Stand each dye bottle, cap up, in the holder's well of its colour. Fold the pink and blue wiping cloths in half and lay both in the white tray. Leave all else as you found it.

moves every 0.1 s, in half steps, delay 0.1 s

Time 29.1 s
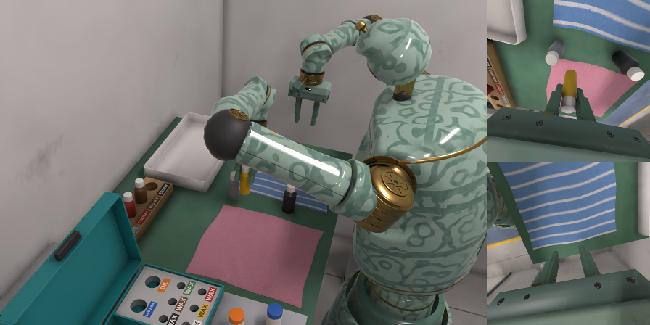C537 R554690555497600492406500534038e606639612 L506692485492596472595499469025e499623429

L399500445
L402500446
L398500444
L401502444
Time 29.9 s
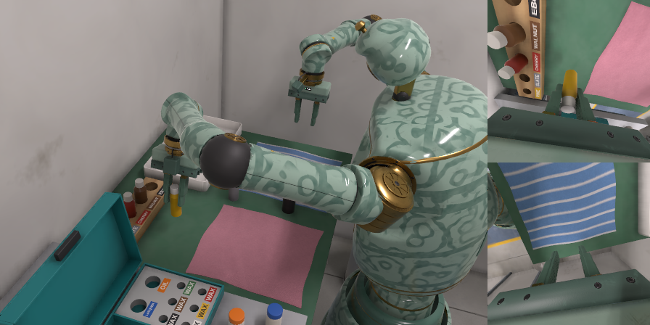C537 R554689555497600493406500534038e606639612 L464693463492596473595500469025e499625414

L401500444
L400500447
L400500447497502502500
L407502453
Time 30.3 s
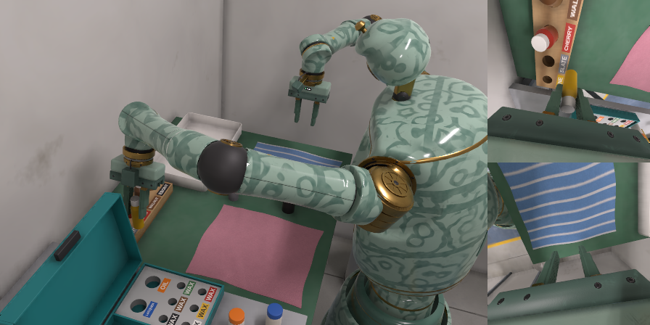C537 R554689555497600493406500534038e606639612 L443693452492596473595499469025e498629417

L432516464
L461528478
L484522491
L494508499
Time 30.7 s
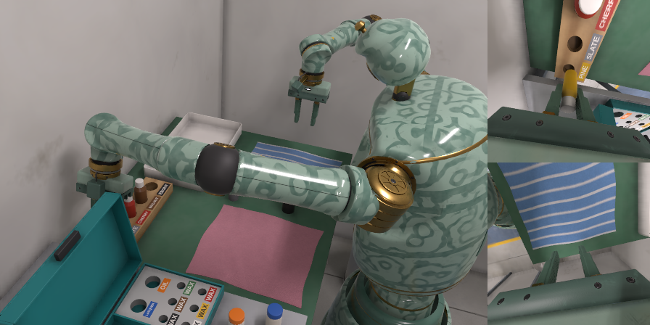C537 R554689555497600493406500534038e606639612 L431697445491596472595500469025e496634422

hold
hold
L501508502
L501518502
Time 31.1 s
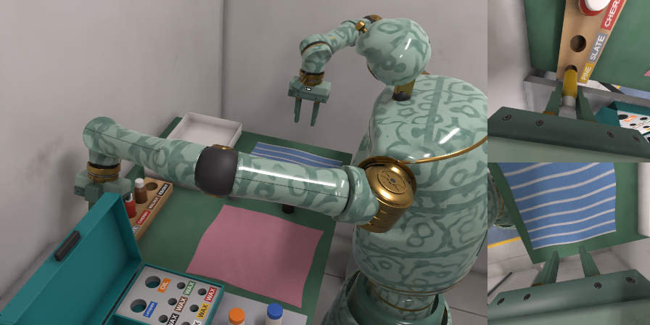C537 R554689555497600493406500534038e606639612 L430697445490595472595500469025e496635422

L501526502
L501530502
L500532500
L502530499
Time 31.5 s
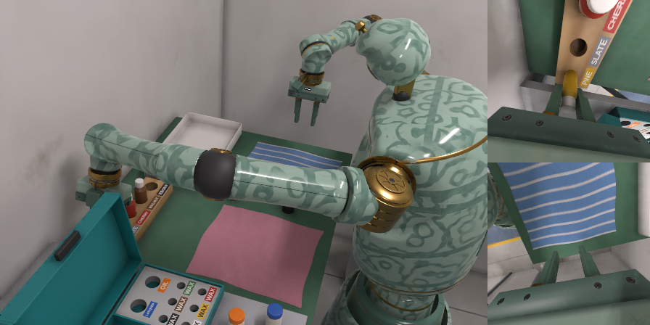C537 R554689555497600493406500534038e606639612 L430703446491595472595500469025e495638423

L502518499
hold
hold
hold
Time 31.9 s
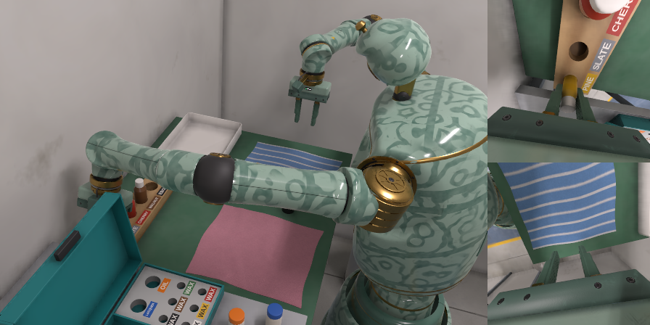C537 R554689555497600493406500534038e606639612 L430706446490595472595500469025e495639422

L500502500500500500528
hold
hold
hold
L503498501
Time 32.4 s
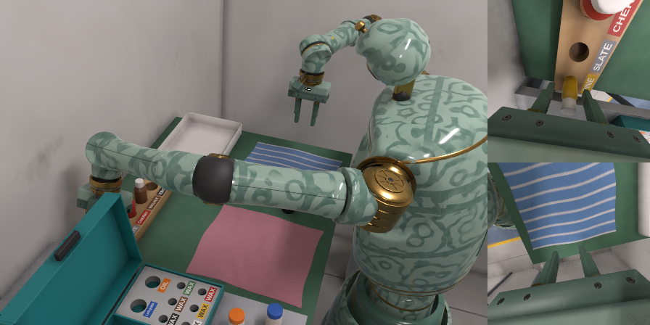C537 R554690555498600493406500534038e606639612 L430707446490595472595500469053e495639422

hold
hold
hold
hold
L502476499
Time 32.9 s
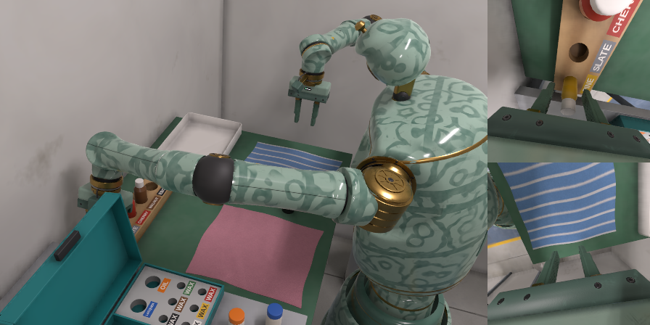C537 R554689555497600493406500534038e606639612 L430707446490595472595500469053e495639422

L503452501
L509424506502500499500
L523416516503500498500
L549436536506498498500
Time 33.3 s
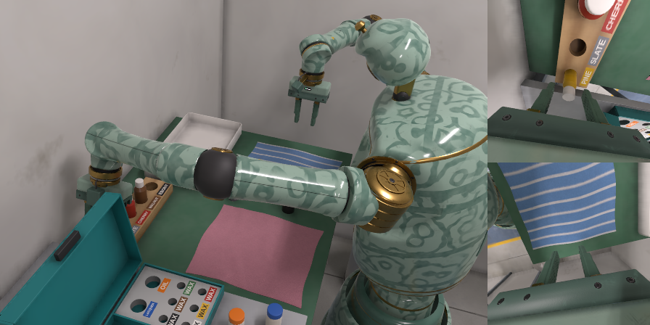C537 R554689555497600493406500534038e606639612 L432695447491596473595500469053e497632421

L575470556508498497500
L590492567509500496500
L595502571511500495500
L596504572511500495500
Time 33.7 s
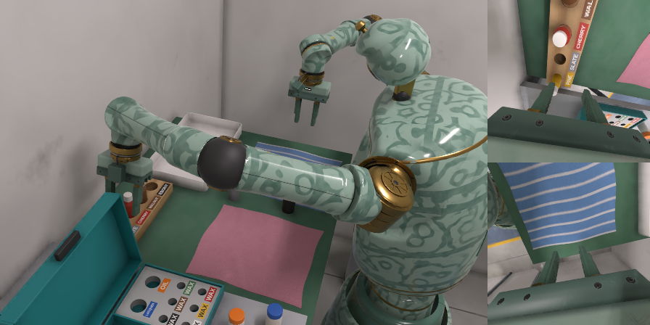C537 R554690555498600492406500534038e606639612 L447689458492597478595501469053e499626416

L596504572511500495500
L595504571511500495500
L595504571511500495500
L596506572511500495500
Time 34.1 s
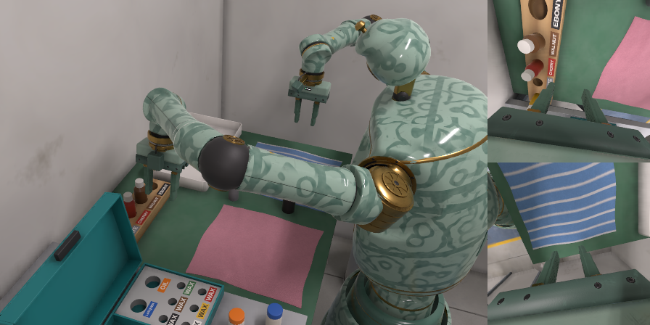C537 R554689555498600492406500534038e606639612 L466690473495599485595500469053e499625416

L595506575511500495500
L594504574512498496500
L596504572512500496500
L596504572513500494500
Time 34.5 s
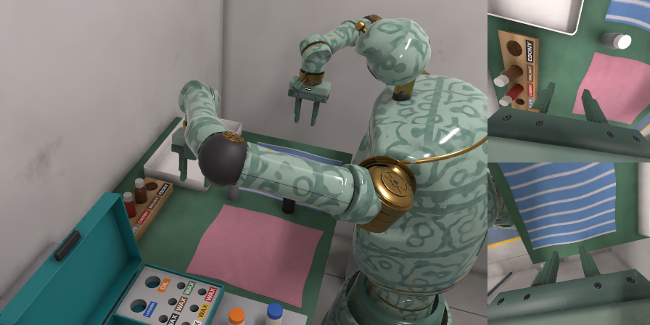C537 R554690555498600493406500534038e606639612 L485691487496600492595501469053e498626422

L592504570513500494500
L576502557509500496500
L554502540508500497500
L530502523
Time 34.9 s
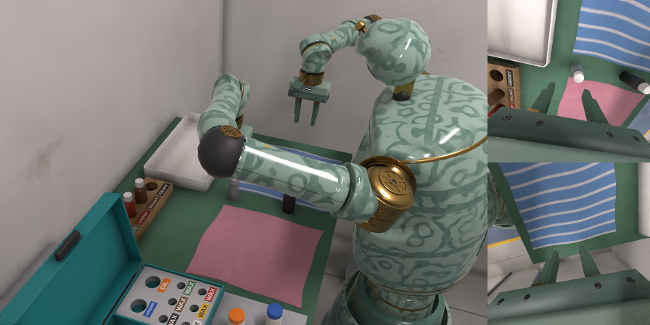C537 R554689555497600493406500534038e606639612 L502691500499600498595500469053e498628429

hold
hold
hold
L502498499
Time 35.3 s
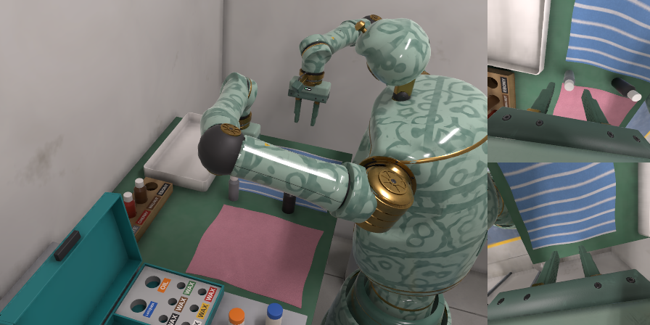C537 R554689555497600493406500534038e606639612 L505692502500600500595500469053e497629430

hold
L502508499
L501528497
L501548497
L502560496
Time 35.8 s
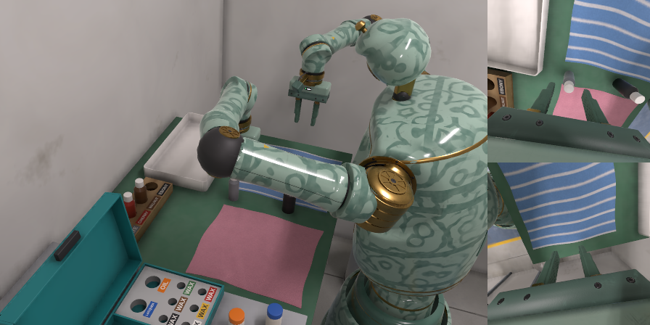C537 R554689555497600493406500534038e606639612 L505697501500600500595500469053e497632430

L502558496
L501552497
L500536500
hold
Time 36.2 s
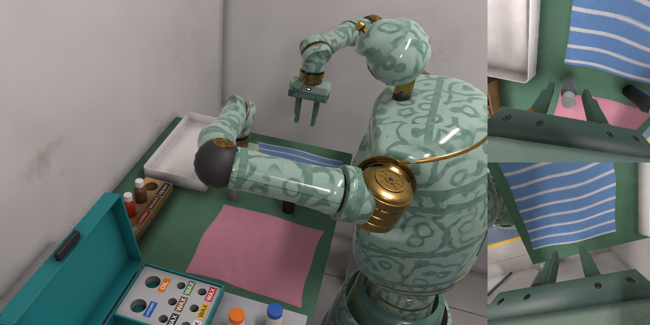C537 R554689555497600493406500534038e606639612 L504708501500600500595500469053e495638431

hold
L502498499
L502498499500500500460
L502500499500500500460
L500498500500500500460
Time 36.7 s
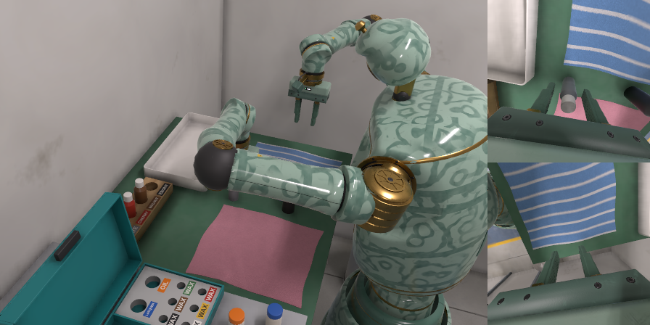C537 R554689555497600493406500534038e606639612 L505708501500600500595500469032e495638431

L502500499500500500490
L500500500500500500490
L502500499500500500490
hold
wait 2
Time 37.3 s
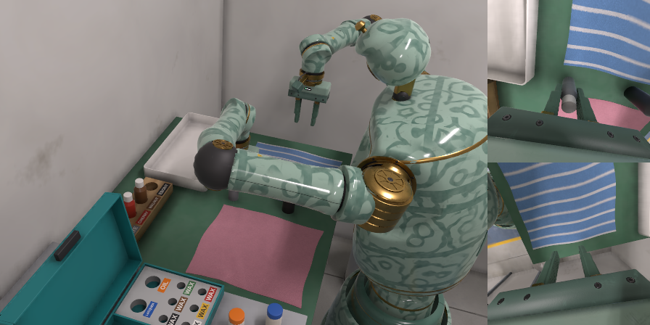C537 R554689555497600493406500534038e606639612 L505708501500600500595500469026e495638431

hold
L500480500
L499456498
L492430491
L478420479
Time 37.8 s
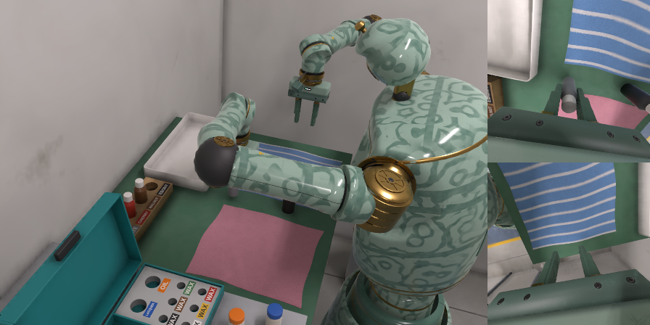C537 R554690555497600492406500534038e606639612 L504700501500600500595500469026e496634429

L453440457
L433472437
L420492426
L419498425
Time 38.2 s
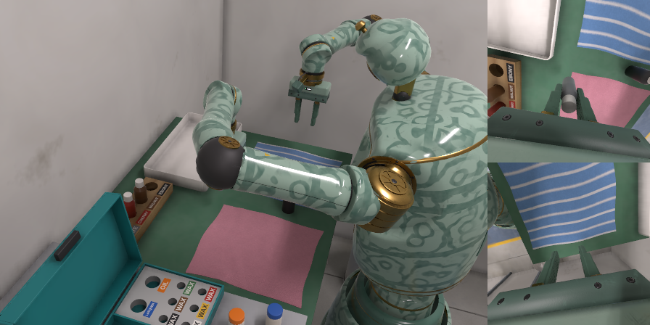C537 R554690555497600492406500534038e606639612 L491692489500600501595500469026e498630417

L421498428
L420498426498500501500
L420498426
L420498426
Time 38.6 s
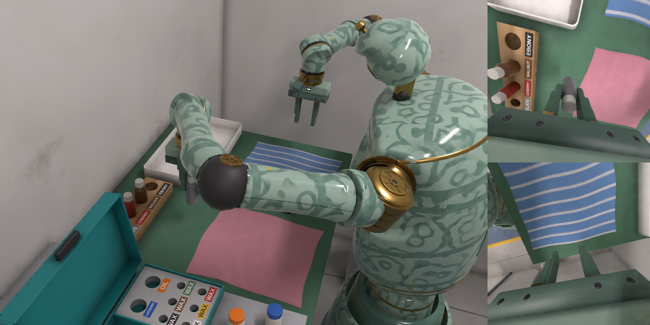C537 R554689555497600492406500534038e606639612 L474692474500600500595500469026e499630406

L420498426
L419498432
L410500443
L405504461498500501500
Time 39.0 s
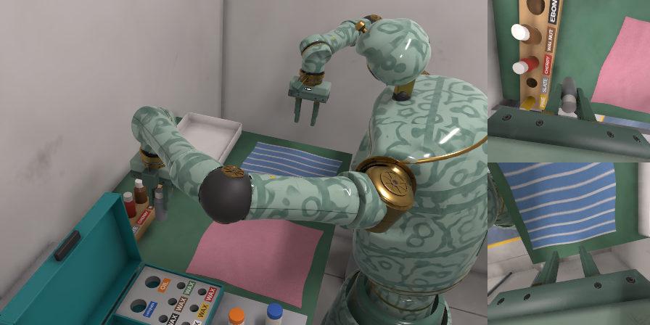C537 R554689555497600493406500534038e606639612 L457692460501600501595500469026e500632402

L400508489
L404512512
L429520520
L458526517
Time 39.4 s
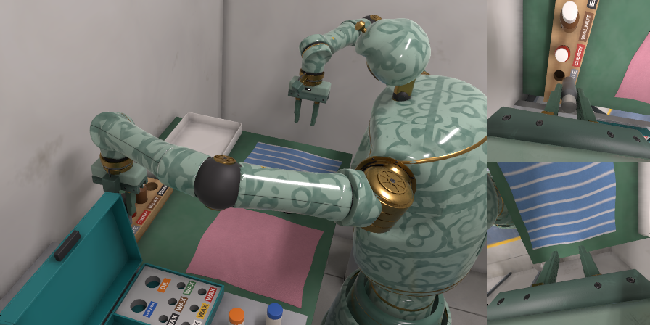C537 R554690555497600493406500534038e606639612 L438695460501600500595499469026e496636417

L481518508
hold
hold
hold
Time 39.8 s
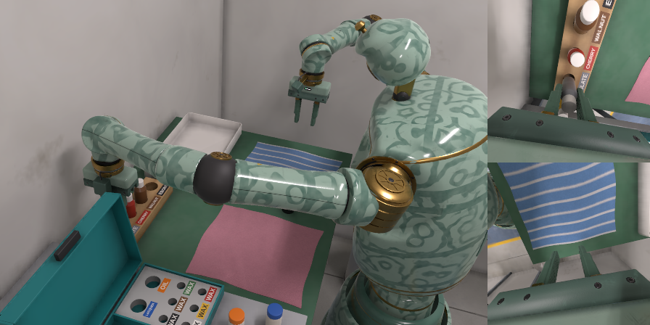C537 R554689555497600493406500534038e606639612 L436698461500600500595500469026e495638421

L503508501
L503518501
L503526501
L500530500
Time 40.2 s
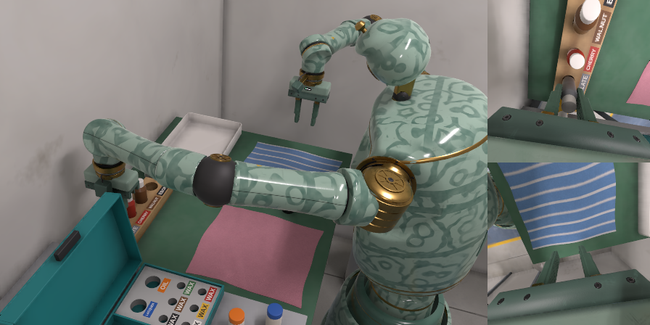C537 R554689555497600493406500534038e606639612 L436701462500600500595500469026e495639420

L500532500
L501530502
L503518501
L502506499
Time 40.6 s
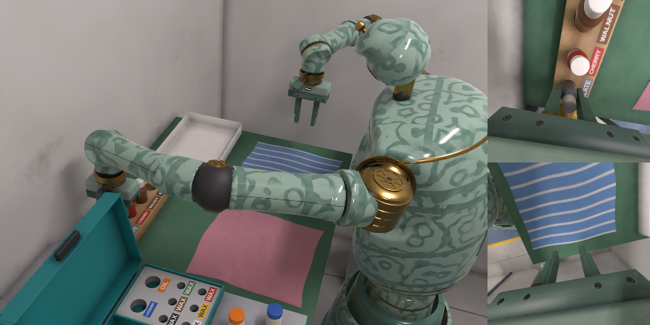C537 R554689555497600493406500534038e606639612 L436706462500600500595500469026e495642420

hold
hold
L502506499498500501528
hold
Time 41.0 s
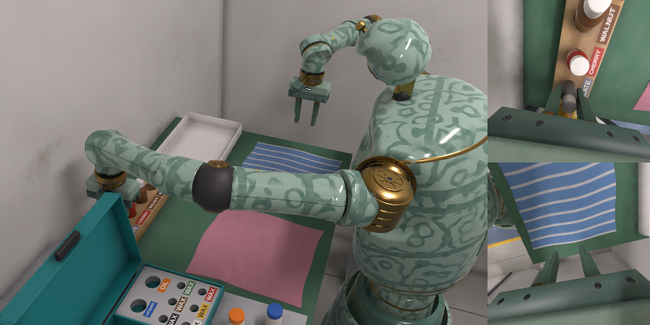C537 R554690555497600492406500534038e606639612 L436707462500600500595500469038e495642420

L500502500500500500500
L500496500
hold
hold
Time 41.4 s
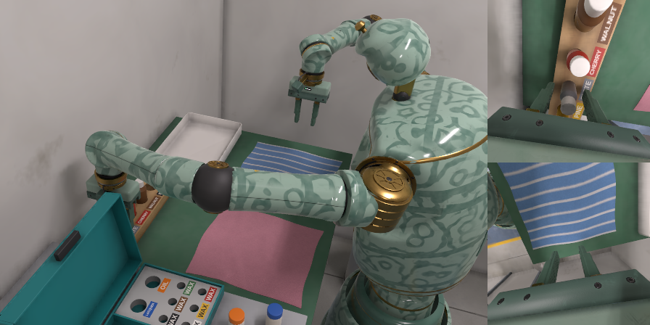C537 R554689555497600493406500534038e606639612 L436707462500600500595500469054e495643420

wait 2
L502478499
L503454501
L509428503
L522418507500500500506
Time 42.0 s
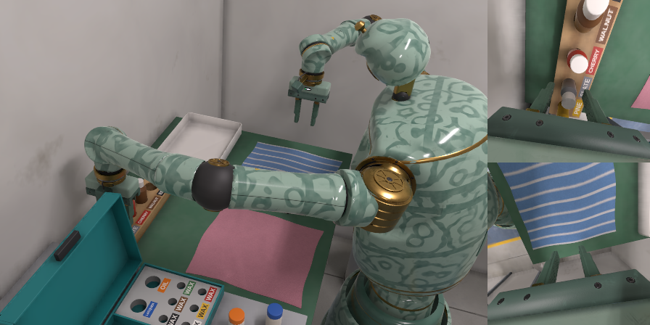C537 R554689555497600493406500534038e606639612 L436701462500600500595500469054e495638420

L551434514
L581462522
L601486527
L608498530
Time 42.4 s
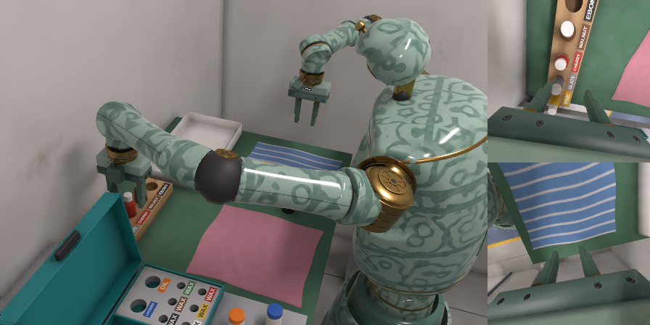C537 R554689555497600492406500534038e606639612 L448690465499600500595501469060e498631411

L609502532
L609504532
L606502531
L609502532
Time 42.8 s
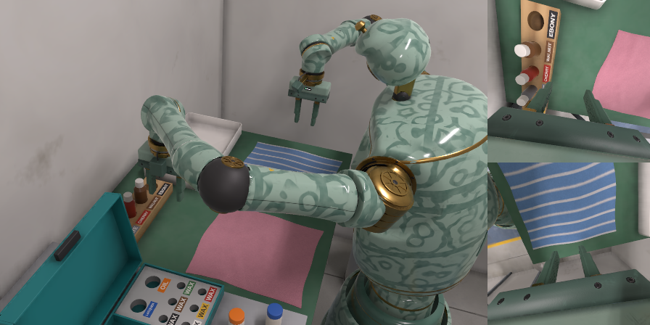C537 R554689555498600492406500534038e606639612 L470690471499600500595501469060e500629405

L609502532
L609502532
L609502532
L609502532
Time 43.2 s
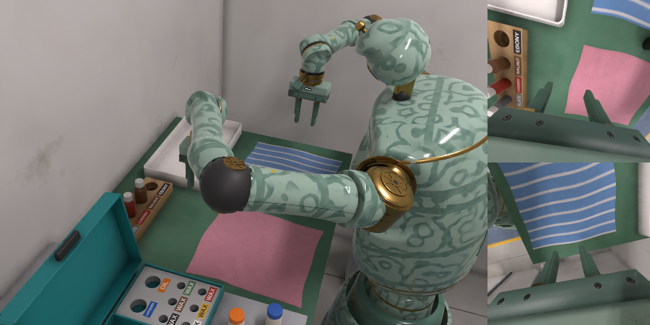C537 R554689555498600492406500534038e606639612 L492690477499600499595501469060e500629407

L609502532
L610502533503500498500
L610502533
L609504532
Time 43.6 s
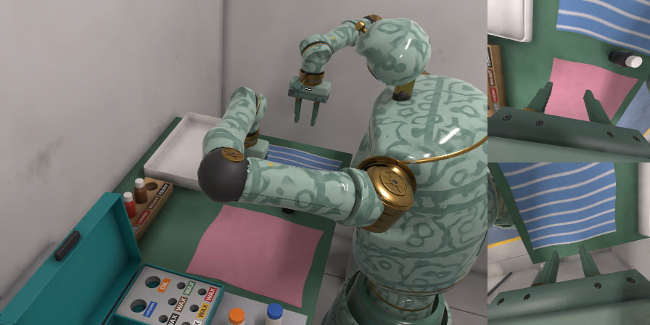C537 R554689555498600493406500534038e606639612 L514691484499600500595501469060e498628415

L609502532
L605502530
L585502524
L563502517
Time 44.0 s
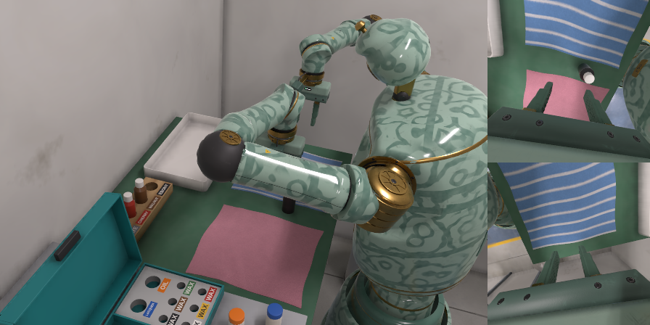C537 R554689555498600493406500534038e606639612 L535691490499600500595501469060e498628430

L536500509e504498531
Le502498511
L503500501
hold
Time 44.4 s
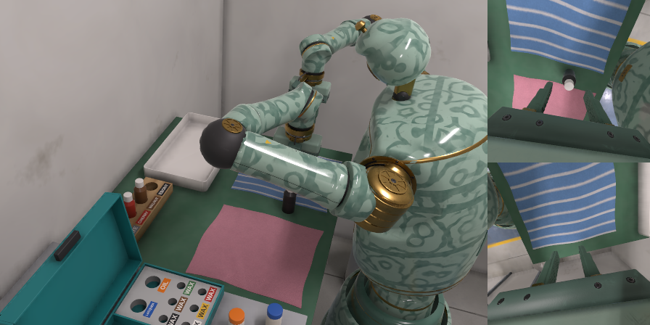C537 R554690555497600493406500534038e606639612 L541691491500600500595500469060e498628434

hold
hold
L501518497
L499538496
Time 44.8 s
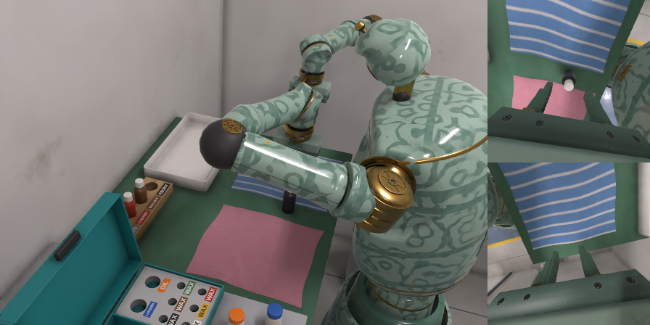C537 R554689555497600493406500534038e606639612 L541693491500600500595500469060e498629434

L499556496
L501562497
L503558498
L502544499
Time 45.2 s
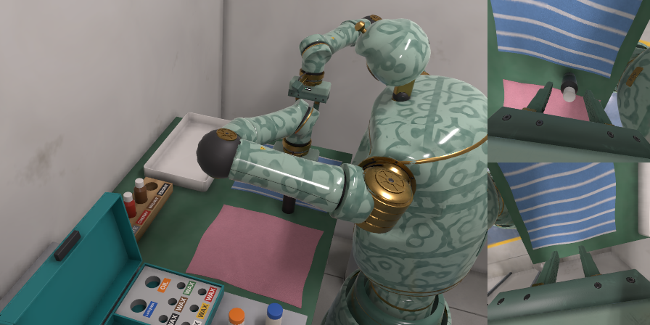C537 R554689555497600493406500534038e606639612 L541705491500600500595500469060e496636436

L502524499
hold
L502500499
L500500500500500500460
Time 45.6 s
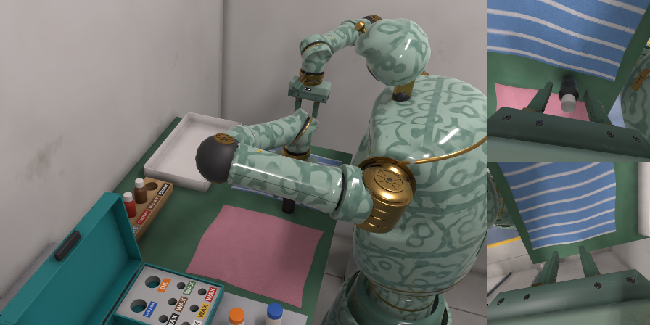C537 R554689555497600493406500534038e606639612 L541708491500600500595500469060e496638436

L500500500500500500460
L500498500500500500460
L500498500500500500490
L502498499500500500490
L502498499500500500490
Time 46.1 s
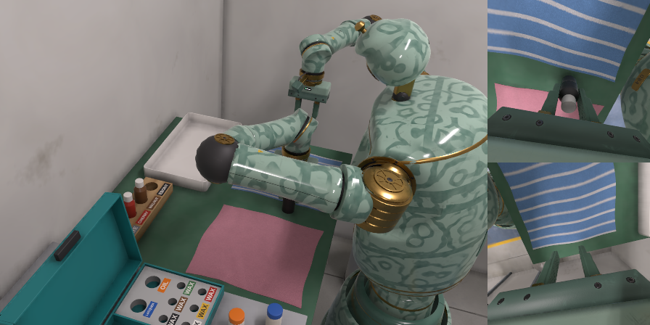C537 R554689555497600493406500534038e606639612 L541708491500600500595500469032e496638436

hold
hold
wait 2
L500480500
L497458499
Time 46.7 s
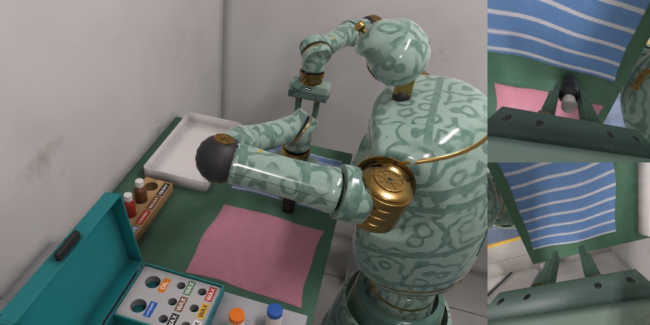C537 R554690555497600492406500534038e606639612 L541707491500600500595500469032e496637436

L488434501
L475424503
L444442507
L415472510
